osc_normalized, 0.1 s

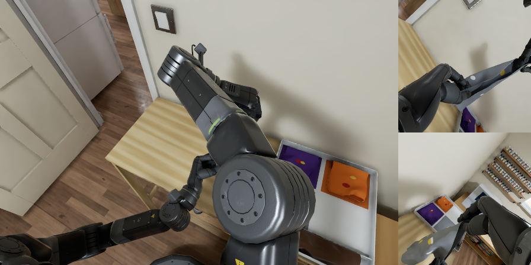R 543 -47 1174, 9 -30 -95, 29 -91 31, 0, tips 14 39 125, 25 49 125, 5 49 127, -10 43 56, -22 42 51. L 496 -11 1008, 72 -69 10, -69 -72 0, 0, tips 15 -37 125, 24 -52 126, 6 -53 126, -10 -40 66, -21 -39 60. Base. Camera 182 -123 1613, 50 31 -81, 47 -88 -5

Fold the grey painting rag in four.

[0.000, 0.000, 0.000, 0.000, 0.000, 0.000, 1.00, 0.000, 0.000, 0.000, 0.000, 0.000, 0.000, 0.000, 0.000, 0.000, 0.000, 0.000, 0.000, 0.000, 0.000, 0.000, 0.000, 0.000, 0.000, 0.000, 0.000, 0.000, 1.00, -0.001, -0.016, 0.003, 0.000, 0.000, 0.000, 0.001, 0.011, 0.003, 0.000, 0.000, 0.000, 0.000, 0.000, 0.000, 0.000, 0.000, 0.000]
